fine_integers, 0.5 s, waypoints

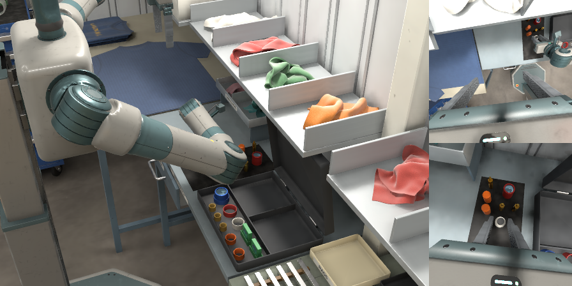R 563 128 41, 47 0 -88, 0 -100 0, 41. L 439 407 417, 0 0 -100, 0 -100 0, 128. Base. Camera 7 -1286 1191, 28 77 -58, 94 -35 -2
56309,12810,4050,30454,56,7654,4066,43884,40739,41671,31398,1,-28,12800,0,0,0

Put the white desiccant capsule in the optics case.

56302,12802,4044,30515,71,7547,3052,43888,40755,41662,31407,2,-15,12800,-13,-5,-5
